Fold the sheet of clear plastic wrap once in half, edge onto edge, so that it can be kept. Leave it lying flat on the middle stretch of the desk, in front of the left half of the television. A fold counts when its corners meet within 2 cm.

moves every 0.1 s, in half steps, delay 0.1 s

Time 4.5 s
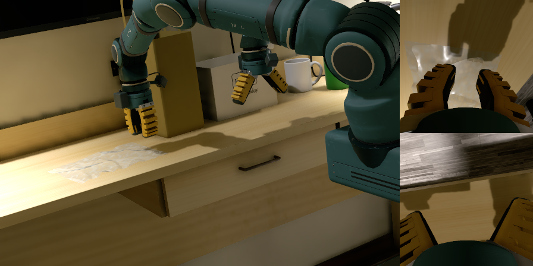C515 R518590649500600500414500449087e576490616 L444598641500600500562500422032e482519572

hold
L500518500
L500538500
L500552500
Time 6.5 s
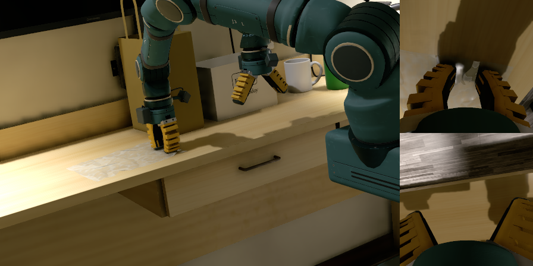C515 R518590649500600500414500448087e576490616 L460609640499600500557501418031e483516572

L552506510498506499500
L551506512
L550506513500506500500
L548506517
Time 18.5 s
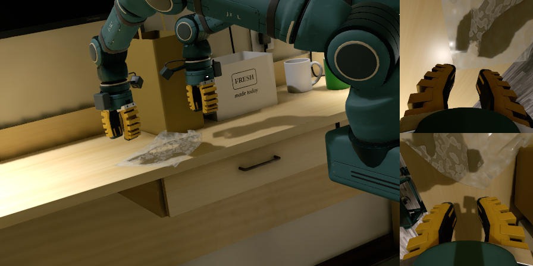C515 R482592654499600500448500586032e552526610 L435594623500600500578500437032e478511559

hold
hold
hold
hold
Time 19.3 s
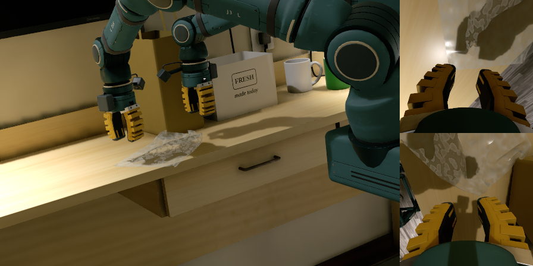C515 R478594655497600503437496578025e551531610 L438595621500600500582500443032e479508558

R473518503509464508500 L519516488500482500500
R476522505509464508500 L515520490500482500500
R480524502508462510500 L511520493500482500500
R485526503508464510500 L510520494500482500500
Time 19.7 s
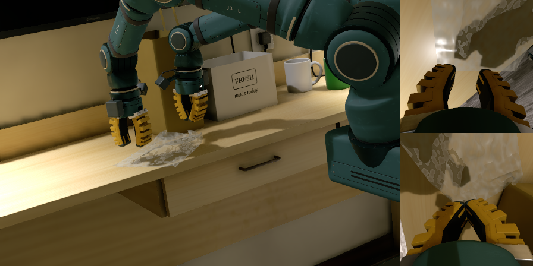C515 R473598655490599507420488559000e551536611 L441599619500600500589500454032e479507557

R488526500510464511500 L509524496500482500500
R490528501509464508500 L507526495500482500500
R493532500508470507500 L504530498501484498500
R496536502506478506500 L503534499500488500500
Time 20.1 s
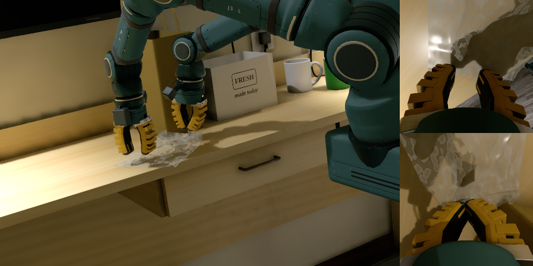C515 R471604655482598510409480537000e551534610 L442604618500600500594500465032e479508558

R497536501502486504500 L501536498
R500530500 L502528501500498500500
R500518500500500500500 L500516500
L500508500
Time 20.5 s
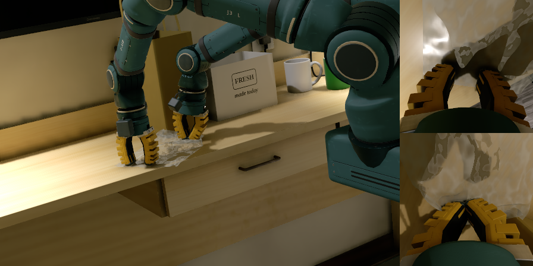C515 R471609655480597510407478531000e551536611 L443609618500600500595500468032e478511560

hold
hold
hold
R503510483496508495500 L492506490500508500500
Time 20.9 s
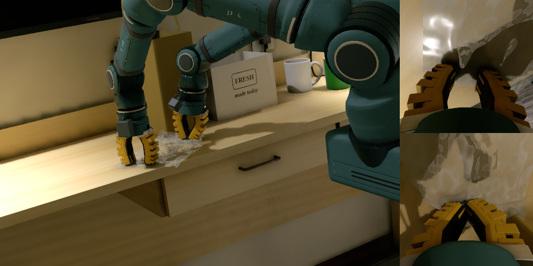C515 R471609655480597510408478531000e551537611 L443609618500600500595500468032e478511560

R504510465492516490500 L482506483500516500500
R507510453489522487500 L476506477500524500500
R511510453488526486500 L479506481500528500500
R515508458489528484500 L482506487500528500500
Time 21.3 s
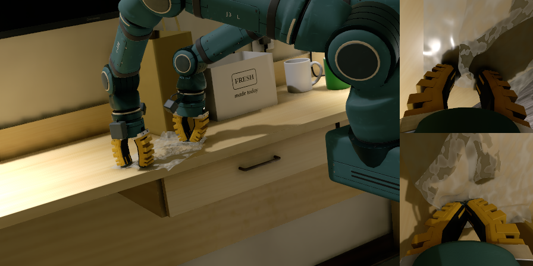C515 R472609648488599506411487544000e549536607 L439609615500600500589500455032e477512556

R519508460489528484500 L486506492500528500500
R519508460490530485500 L487506495498530499500
R522506459493532489500 L489506498498530499500
R522506459495532493500 L491506504500532500500
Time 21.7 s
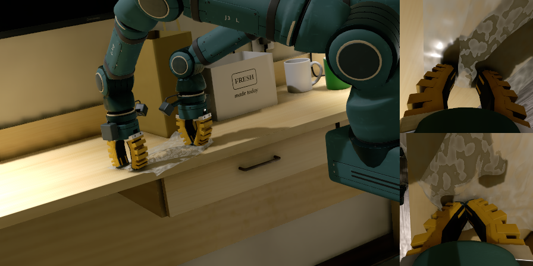C515 R476610640498600501421498562000e548534604 L437609614500600500579500438032e475514555

R523506458498534496500 L493506505500534500500
R524506456499536497500 L493506508500536500500
R523506458500536500500 L494506510500534500500
R518506462498532499500e497468461 L497506510500530500500
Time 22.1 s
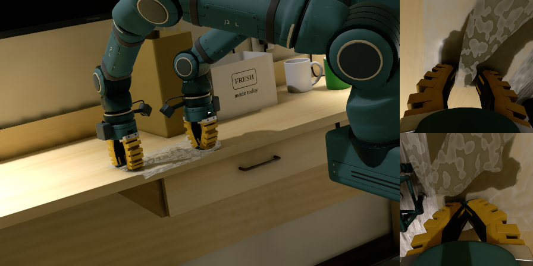C515 R481610632499600500438499578000e548523597 L435609615500600500562500422032e475516555

R515506467498526499500 L495506509500526500500
R508506479499516497500 L497506505500516500500
L499506502500508500500
hold
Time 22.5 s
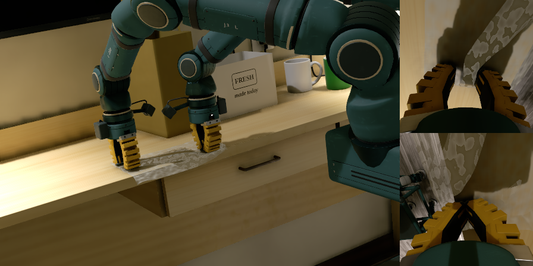C515 R482610628500600500448500585000e547520592 L435609616500600500552500415032e474517555

R500506500500500500500
hold
hold
hold
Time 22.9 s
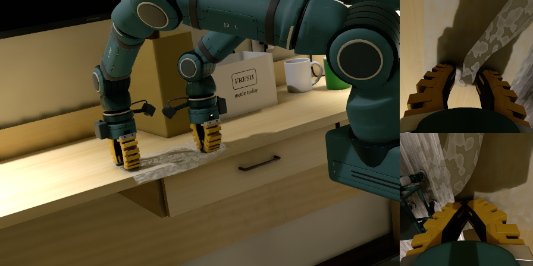C515 R482610628500600500448500585000e547520592 L435609616500600500552500415032e474517555

R501488498502500504500 L501488498505500503500
R505470499508500507500 L503470495510500506500
R513448498512500514500 L507448483516500509500
R518442497516500516500 L511444477517500510500
